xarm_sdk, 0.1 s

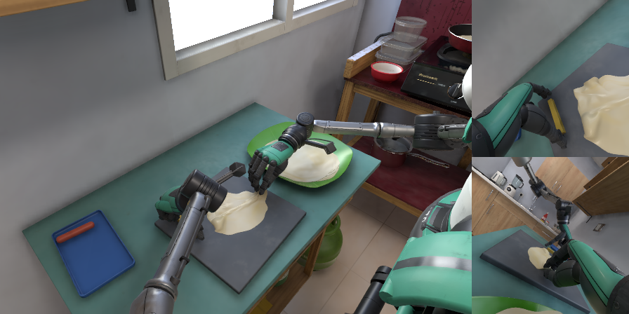R 472 -46 34, 0 61 -79, 0 79 61, 0, tips 15 40 124, 21 53 126, 4 52 125, -13 47 121, -28 49 109. L 539 158 36, 1 0 -100, -100 7 -1, 95, tips 15 8 124, 24 -101 126, 7 -102 125, -10 -40 66, -22 -39 59. Base. Camera 150 411 611, 51 -57 -65, -74 -67 0
right.set_servo_cartesian([471.5, -46.2, 34.1, 142.1, 0.0, 179.9])
right.set_gripper_position(0)
right.move_thumb(14.8, 40.3, 124.2)
right.move_index(21.0, 53.2, 126.4)
right.move_middle(4.0, 51.8, 125.5)
right.move_ring(-12.6, 46.9, 121.3)
right.move_little(-27.8, 49.3, 109.4)
left.set_servo_cartesian([538.7, 158.0, 35.5, -179.5, -0.1, -93.9])
left.set_gripper_position(837)
left.move_thumb(15.2, 8.1, 123.9)
left.move_index(23.7, -101.2, 125.7)
left.move_middle(6.7, -101.7, 125.4)
left.move_ring(-9.7, -39.8, 66.1)
left.move_little(-21.7, -39.3, 59.2)
base.move(0.0, 0.0, 0.0)

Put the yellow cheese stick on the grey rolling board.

right.set_servo_cartesian([471.4, -46.2, 34.0, 142.1, 0.0, 179.9])
right.move_thumb(15.8, 48.3, 122.1)
right.move_index(20.5, 47.5, 124.0)
right.move_middle(4.2, 50.6, 124.9)
right.move_ring(-12.4, 47.2, 120.9)
right.move_little(-27.8, 49.2, 109.4)
left.set_servo_cartesian([539.1, 158.1, 29.6, -179.4, -0.1, -93.9])
left.set_gripper_position(818)
left.move_thumb(15.2, 6.3, 124.3)
left.move_index(23.6, -101.1, 125.1)
left.move_middle(6.7, -100.7, 125.4)
left.move_ring(-9.7, -39.7, 66.1)
left.move_little(-21.6, -39.3, 59.2)
base.move(0.1, 0.0, 0.0)
